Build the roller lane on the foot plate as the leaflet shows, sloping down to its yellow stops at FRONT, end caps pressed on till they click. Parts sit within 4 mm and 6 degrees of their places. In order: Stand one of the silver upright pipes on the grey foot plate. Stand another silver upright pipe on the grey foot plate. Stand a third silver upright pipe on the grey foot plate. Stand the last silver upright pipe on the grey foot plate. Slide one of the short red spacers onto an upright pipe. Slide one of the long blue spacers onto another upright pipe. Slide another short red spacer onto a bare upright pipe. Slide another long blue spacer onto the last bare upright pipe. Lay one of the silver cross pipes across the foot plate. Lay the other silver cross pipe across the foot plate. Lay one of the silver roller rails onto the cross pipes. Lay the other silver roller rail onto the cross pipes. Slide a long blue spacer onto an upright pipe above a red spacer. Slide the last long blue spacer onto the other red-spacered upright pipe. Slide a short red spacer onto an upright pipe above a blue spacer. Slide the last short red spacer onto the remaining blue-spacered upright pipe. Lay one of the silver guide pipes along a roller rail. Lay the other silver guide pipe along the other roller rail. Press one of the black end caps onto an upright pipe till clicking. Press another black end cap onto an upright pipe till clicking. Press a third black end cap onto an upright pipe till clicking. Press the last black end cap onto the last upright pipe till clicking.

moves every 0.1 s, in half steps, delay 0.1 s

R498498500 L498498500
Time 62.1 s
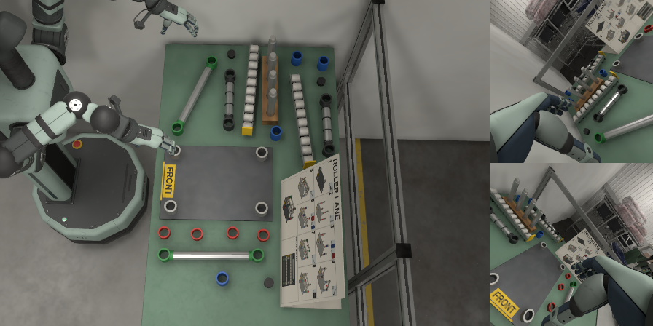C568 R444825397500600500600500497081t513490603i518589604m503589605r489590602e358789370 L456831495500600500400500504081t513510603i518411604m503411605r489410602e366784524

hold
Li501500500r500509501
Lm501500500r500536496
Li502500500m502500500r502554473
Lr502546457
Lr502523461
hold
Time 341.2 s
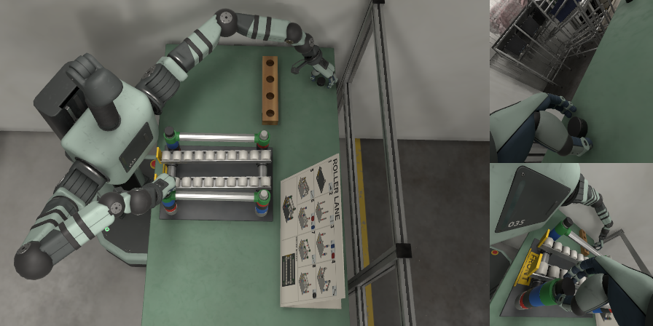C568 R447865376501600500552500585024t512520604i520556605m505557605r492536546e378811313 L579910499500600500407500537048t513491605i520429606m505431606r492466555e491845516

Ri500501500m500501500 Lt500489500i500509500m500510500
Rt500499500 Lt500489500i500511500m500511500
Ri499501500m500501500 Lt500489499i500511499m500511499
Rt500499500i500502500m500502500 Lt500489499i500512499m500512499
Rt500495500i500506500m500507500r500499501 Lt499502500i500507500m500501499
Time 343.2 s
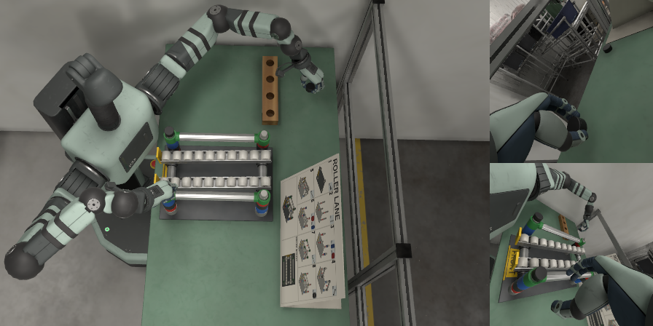C568 R448846360500600500580500560046t512510604i520568605m506568605r492534556e371813312 L562885476501600500412500547022t514479604i521447605m505443606r492465548e486846520

R506512417498538500500e483518492 L438444423500510500500
R506516417498536500500 L438446423500512500500
R507522423498534500500 L438450421500512502500
R506524429500532500500 L436452421500512502500
R502524449500524500500 L436450421498512500500
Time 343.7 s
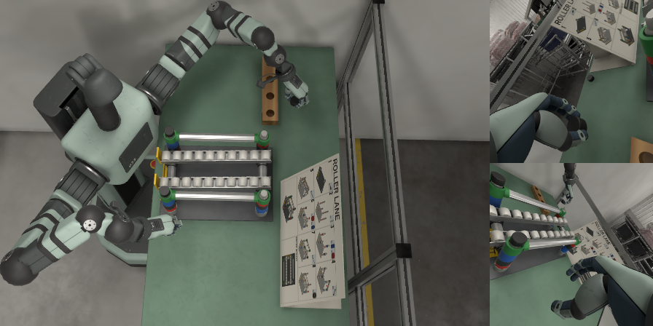C568 R451851339500600500595500530046t512510604i520568605m506568605r492534556e367818310 L546871454501600501417500556022t514479605i521447605m505443606r492464547e487836517

R501524472500514500500 L436448421498512500500
R499516490498506500500 L436446421498510500500
R498506498 L436446421500510502500
L437454425500510502500
L439466429500510500500
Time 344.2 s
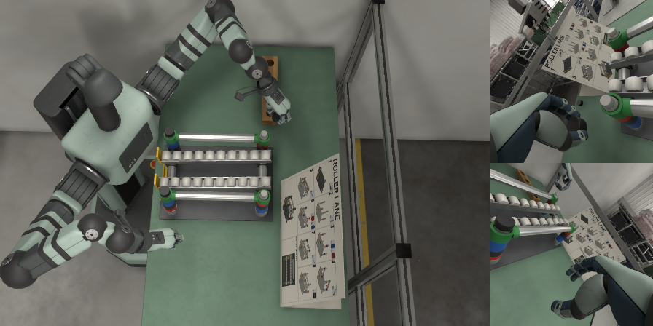C568 R451854335499600500597501524046t512510604i520568605m506568605r492534556e366820309 L529858432500600501423500564022t514479605i521447605m505443606r492464547e487819507

L453484447
L474504469498502500500
L488510487t501480494r500499499
Lt500485496i498505498m499511496
hold
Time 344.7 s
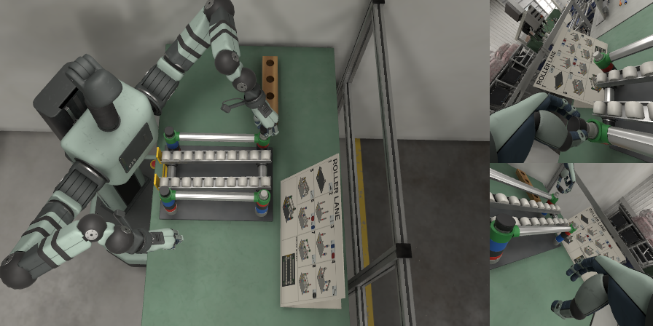C568 R451854335499600499597501524046t512510604i520568605m506568605r492534556e366820309 L522857424500600500425500566022t514479605i521447605m505443606r492463547e487814503

hold
hold
hold
L500500502
hold
R498500502 L500500502
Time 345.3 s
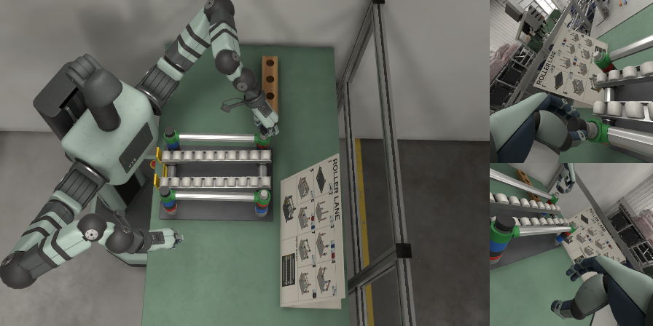C568 R451854335499600499597501524046t512510604i520568605m506568605r492534556e366820309 L522857424500600500425500566022t513479605i520446605m504443606r492463546e487815503

hold
R498498502
hold
L496500502
L496502500
L496506498
L496508498
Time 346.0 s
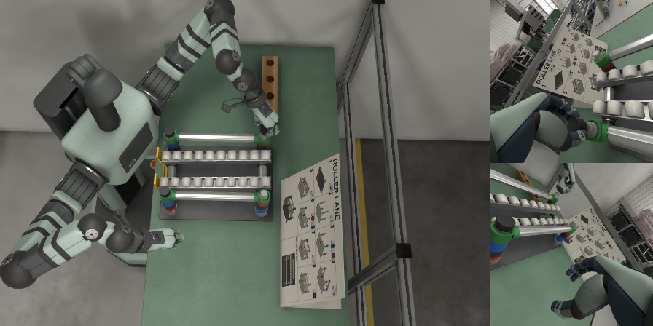C568 R451854335499600500597501524046t512510604i520568605m506568605r492534556e366820309 L522858424500600500425500566022t513479605i520446605m504443606r492463546e487815503

L496508498
L496508500
L498508500
L498508500
L498508500
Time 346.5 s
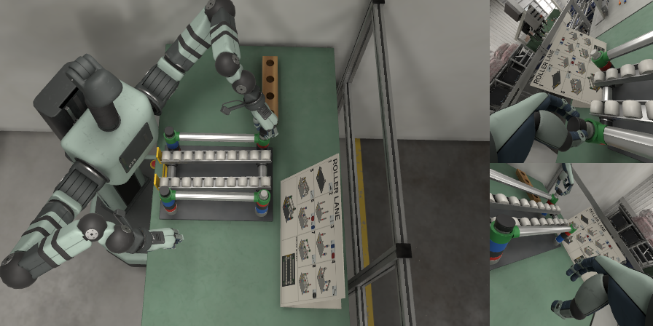C568 R451854335499600499597501524046t512510604i520568605m506568605r492534556e366820309 L522860424500600500425500566022t513479605i520446605m504443606r492463546e488816503

L498508500
L498510500
L496508502
L498508502
L498508502
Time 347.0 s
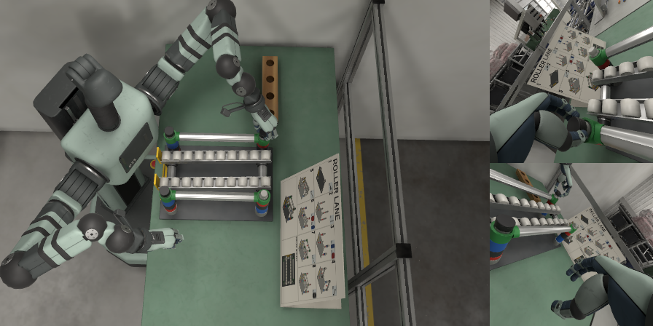C568 R451854335499600499597501524046t512510604i520568605m506568605r492534556e366820309 L522863424500600500425500566022t513479605i520446605m504443606r492463546e488817504

L498508500t499485496i500505499
L498508500
L498508502t499484496
Lt499482495i499506499m500512496
L498506502t499480494i499507498m500513495
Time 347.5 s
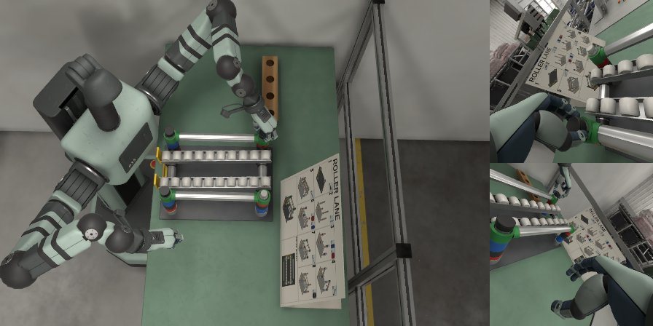C568 R451854335499600499597501524046t512510604i520568605m506568605r492534556e366820309 L522865423501600500425501566022t513479605i520447605m504443606r492463546e489817504

Lt500479493
hold
Lt500486496i499504499m501509497
L498504502t500497500i500501500m500502500
L498502502t500501500i500499500m500499500
L498500502i500499500
L498496502t500500499i500499500m500499500
L498486504t500501500i500498500m500499500
L500470502t500503500i500496500m500496500
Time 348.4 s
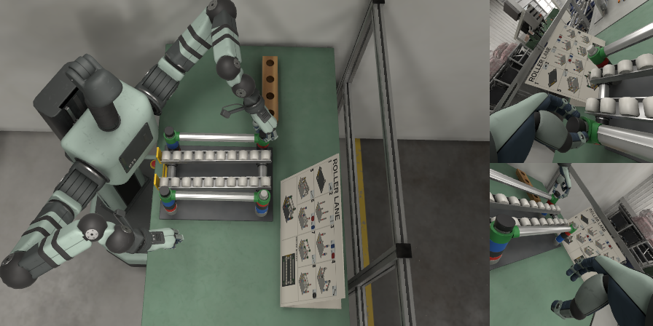C568 R451854335499600500597501524046t512510604i520568605m506568605r492534556e366820309 L522864424500600500425500566025t513481604i521446605m504441606r492463546e488817504

L506442497t500507500i500490500m500493499r500502503
L519424494t500509500i499487500m501491499r500501504
R498500500 L549424488t500509500i499488500m501491499r500501504
L577436483t500505500r500501505
L594456479m500498500r500501504
